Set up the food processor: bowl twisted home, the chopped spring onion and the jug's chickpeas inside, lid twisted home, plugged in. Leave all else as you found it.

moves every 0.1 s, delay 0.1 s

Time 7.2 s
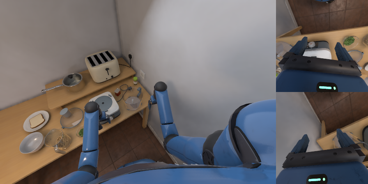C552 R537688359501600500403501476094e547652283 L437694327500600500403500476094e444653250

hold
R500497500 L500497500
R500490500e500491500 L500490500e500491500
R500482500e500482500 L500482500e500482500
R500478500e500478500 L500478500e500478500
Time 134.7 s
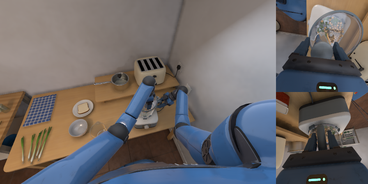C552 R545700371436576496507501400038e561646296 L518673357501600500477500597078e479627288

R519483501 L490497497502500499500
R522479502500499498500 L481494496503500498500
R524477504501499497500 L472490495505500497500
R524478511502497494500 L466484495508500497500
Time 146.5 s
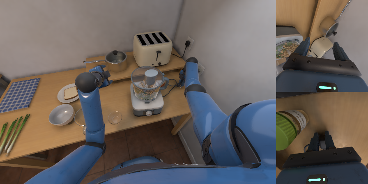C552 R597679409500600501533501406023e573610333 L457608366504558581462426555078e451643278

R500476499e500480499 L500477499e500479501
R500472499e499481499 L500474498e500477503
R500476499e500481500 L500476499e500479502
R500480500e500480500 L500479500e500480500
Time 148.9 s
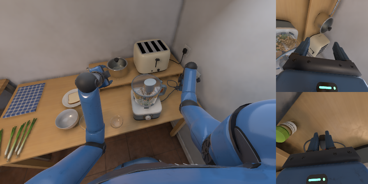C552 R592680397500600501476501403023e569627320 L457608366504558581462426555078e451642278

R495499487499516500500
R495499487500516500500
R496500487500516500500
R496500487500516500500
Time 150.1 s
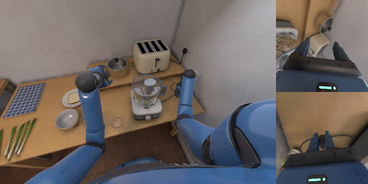C552 R585682380501600501415501447023e564641305 L457608366504558581462426555078e451642278

R493503487500516500500
R493503487500516500500
R493503487500516500500
R493503487500516500500
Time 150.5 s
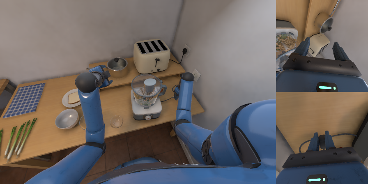C552 R582684374501600501405502470023e562644300 L457608366504558581462426555078e451642278

R493503487500517500500
R493503487500517500500
R494503487500516500500
R495505488500516500500
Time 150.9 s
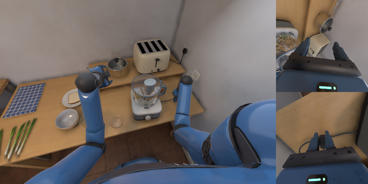C552 R578685369502600500400502495023e560647294 L457608366504558581462426555078e451642278

R495508490500516501500
R496511494500514501500
R497514498500512500500
R497512500500509500500
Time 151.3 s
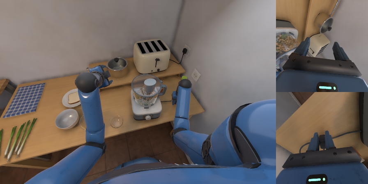C552 R576690365501600500402501518023e558649290 L457608366504558581462426555078e451642278

R498508501500505500500
R499504500500502500500
hold
hold
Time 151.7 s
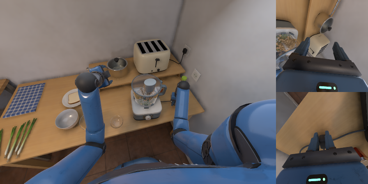C552 R576693365501600499403501525023e558649289 L457608366504558581462426555078e451642277

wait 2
R500500500
R500502500
R500503500
R500503500
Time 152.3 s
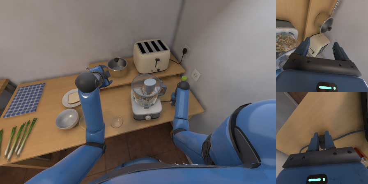C552 R576694365501600499403501525023e558649289 L457608366504558581462426555078e451642278

hold
R500501499
R500502499
R500502500
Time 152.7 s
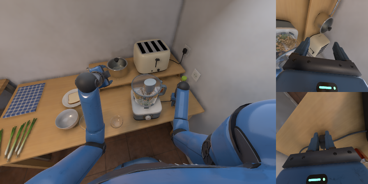C552 R576695365501600499403501525023e558649289 L457608366504558581462426555078e451642278

R500502500
hold
R499502499
R499502499
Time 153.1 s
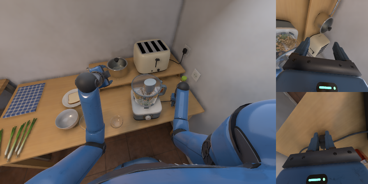C552 R576696365501600500403501525023e558649289 L457608366504558581462426555078e451642278

R500502500
R501502500
R500499500
hold
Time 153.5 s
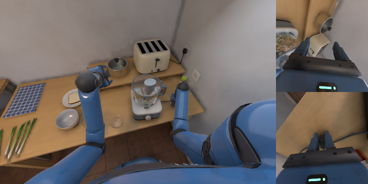C552 R576696365501600500403501525023e558649289 L457608367504558581462426555078e451642278

R500500500
hold
hold
hold
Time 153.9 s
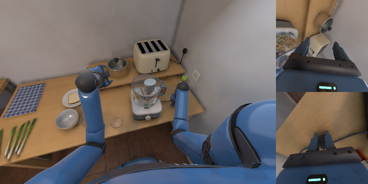C552 R576696365501600500403501525023e558650289 L457608366504558581462426555078e451642278

R501500500500500500514
R501500500500500500508
hold
hold
hold
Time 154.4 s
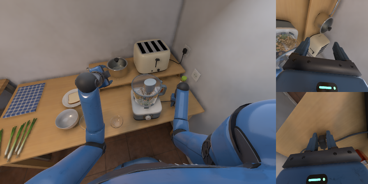C552 R576696365501600500403501525037e558649289 L457608366504558581462426555078e451642278

hold
hold
hold
R500499500500500500513
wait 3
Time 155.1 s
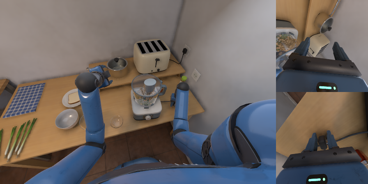C552 R576696365501600500403501525041e558649289 L457608366504558581462426555078e451642278

hold
hold
R500499500500500500506
R500496500
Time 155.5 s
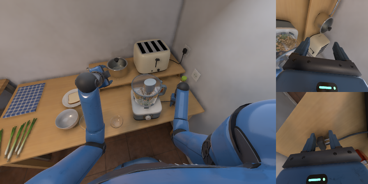C552 R576696365501600500403501525050e558649289 L457608366504558581462426555078e451642278

R500490500500500500504
R500482500
R499477500501499500500
R499476501502496501500
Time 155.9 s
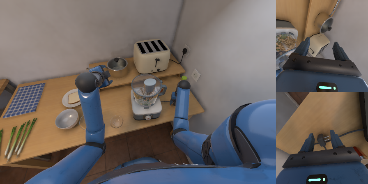C552 R576690365501600500403501525054e558649289 L457608366504558581462426555078e451642278

R500480501503492502500
R501489502505489504500
R501496502506487505500
R501499502506486504500
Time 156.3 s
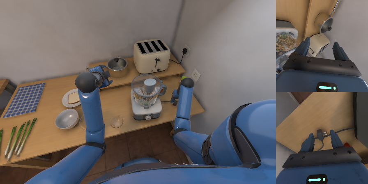C552 R576684366496600506401496511054e559649290 L457608366504558581462426555078e451642278

R501498502506486504500
R501498502507486505500
R500498502507485505500
R500498502506485504500
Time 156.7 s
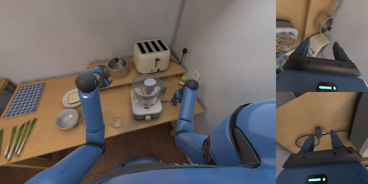C552 R576683367487598514401489489054e560650287 L457608366504558581462426555078e451642278

R500498502506486504500
R501498502506486505500
R500497502506486505500
R500497502507486504500
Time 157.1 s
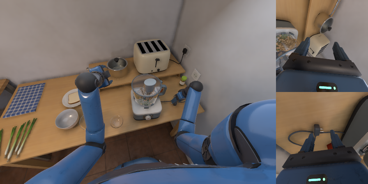C552 R577682368477595519407484466054e562650286 L457608366504558581462426555078e451642278

R500498501507486504500
R500497500506486505500
R500496501506486505500
R501497501506486504500
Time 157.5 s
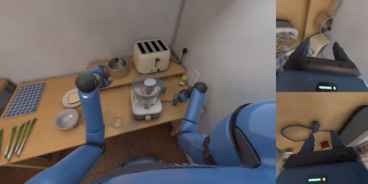C552 R577681369466591522418483445054e564650286 L457608366504558581462426555078e451642278

R501498501507486504500
R501499501507486505500
R500500501506486505500
R500501501506486504500
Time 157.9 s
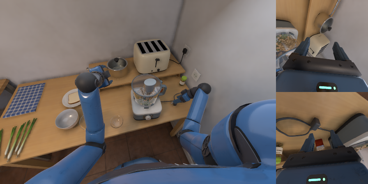C552 R577680369454586523434484427054e566649288 L457608366504558581462426555078e451642278

R501502501506486504500
R501502501506486505500
R500502500507486505500
R500502500507486504500
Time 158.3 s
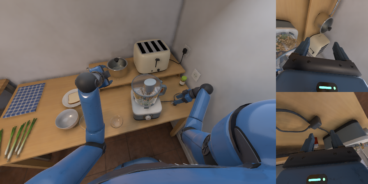C552 R577682370444580520452488413054e570647290 L457608366504558581462426555078e451642278

R500502500506486504500
R501502500506485504500
R502501500506486504500
R501501499506488504500
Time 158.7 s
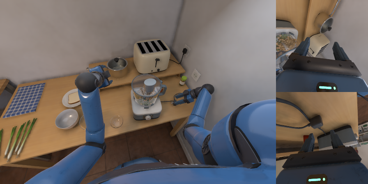C552 R578683370435575514474495404054e573645294 L457608366504558581462426555078e451642278

R501501499505490503500
R500501499503493502500
R500500500501496501500
hold
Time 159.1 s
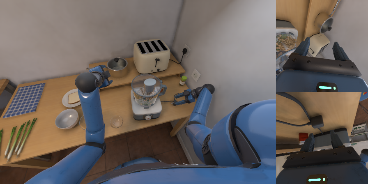C552 R578683370430571509487500401054e575642297 L457608366504558581462426555078e451642278

hold
R500500500500500500496
R500501500
R501502501
R502503501501499500506
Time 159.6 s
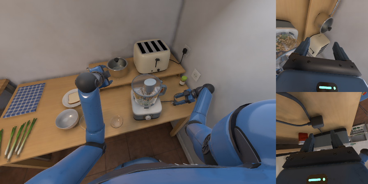C552 R578683370430571508488500401054e576642298 L457608366504558581462426555078e451642278

R502503501
R502504501500499500500
R502505501500498500500
R502505501
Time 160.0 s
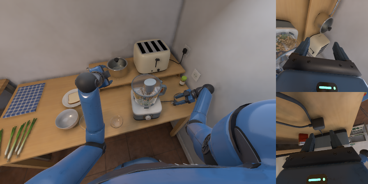C552 R579685370430571508490501401050e577641299 L457608366504558581462426555078e451642278

R501505501500499500500
R501504502500499500500
R501504502500499500500
R502505501500499500500
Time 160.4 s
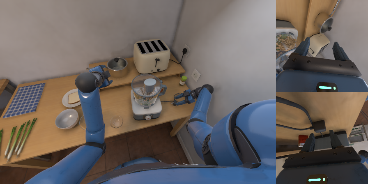C552 R579687371429571506492501400050e578640300 L457608366504558581462426555078e451642278

R501506500
R501505500
R500505500
R501505500500499500500
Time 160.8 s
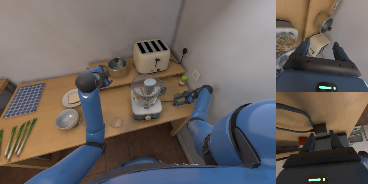C552 R580690371429571506493501400050e578639301 L457608366504558581462426555078e451642278

R500505500
R500504500
R500504500
R501503500
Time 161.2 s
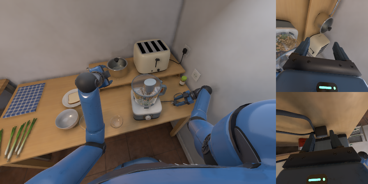C552 R580692371429570505494501400050e579638302 L457608366504558581462426555078e451642278

hold
R500500500
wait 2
R500500500500500500460
R500500500500500500460
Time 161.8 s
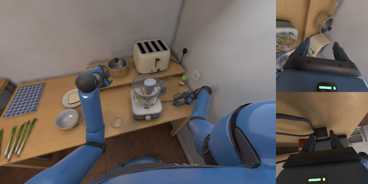C552 R580693372429570505494501400050e579638302 L457608366504558581462426555078e451642278

R500500500500500500460
hold
R500500499500500500460
R500500499500500500490
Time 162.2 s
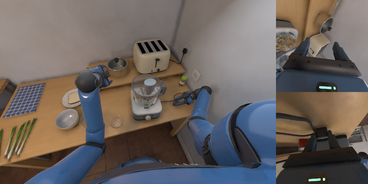C552 R580693372429570505494501400039e579638302 L457608366504558581462426555078e451642278

R500500500500500500490
R500500500500500500490
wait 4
R500495500500502500500
R500489500500503500500
R500478501500506500500
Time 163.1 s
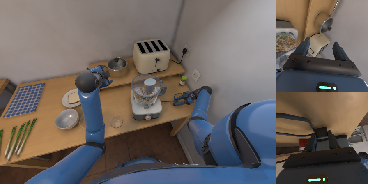C552 R580692371429570506492501400039e579639302 L457608366504558581462426555078e451642278

R501470502500509500500
R501470502498512499500
R501474502495515498500
R501482503494516497500
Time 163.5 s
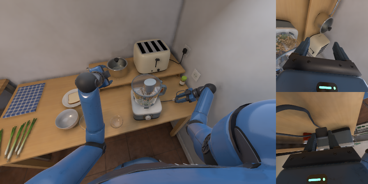C552 R581681372432572514479500402039e577642297 L457608366504558581462426555078e451642278

R500489503493516497500
R500492503492516496500
R500493503492515496500
R500493503493515496500
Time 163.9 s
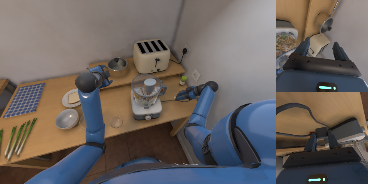C552 R581675373441577522455491411039e574644294 L457608366504558581462426555078e451642278

R501492502493516496500
R501492503494517497500
R501492504495517498500
R502492504496517497500
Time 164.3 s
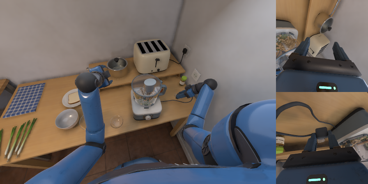C552 R581672375451583527434486426039e571646293 L457608366504558581462426555078e451642278

R502492504496517497500
R502492504496517498500
R502492504496517498500
R502492504497518497500
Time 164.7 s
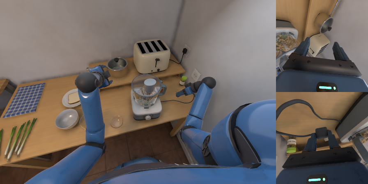C552 R582669377463587533416484447039e569647292 L457608366504558581462426555078e451642278

R502492505498518497500
R503491506499518498500
R503491507500518499500
R503491507501518499500
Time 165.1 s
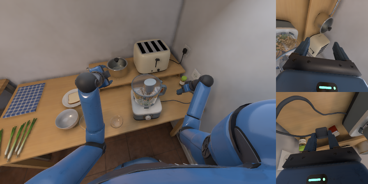C552 R583665379476589539405486473039e567647291 L457608366504558581462426555078e451642278

R504490506501518499500
R504490506501517499500
R504490506501517499500
R504490506503518499500
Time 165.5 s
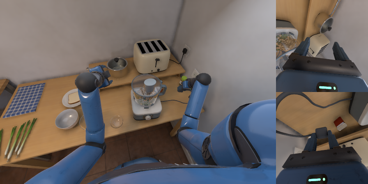C552 R584661382489589545401488500039e565648292 L457608366504558581462426555078e451642278

R504490507504518500500
R505490507505517500500
R505489508506517500500
R505489507506517501500
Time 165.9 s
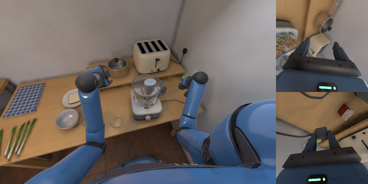C552 R586657385502586551404487526039e563648291 L457608366504558581462426555078e451642278

R505489507506517501500
R505489507507517501500
R505489508508516501500
R504489508509515502500
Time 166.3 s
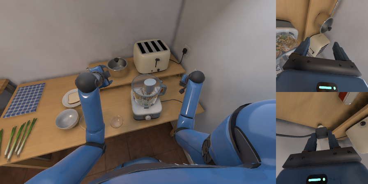C552 R588652388515581556415482549039e561648291 L457608366504558581462426555078e451642278

R504489508509515503500
R504489508510515503500
R504489509511515502500
R505490508511514502500
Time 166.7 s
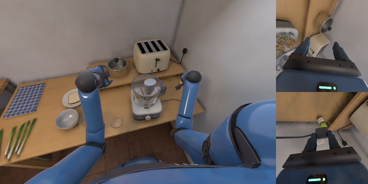C552 R590648392526574562429471564039e559648291 L457608366504558581462426555078e451642278

R505490508511513503500
R505490508512512504500
R505489507513512504500
R505489507514511504500
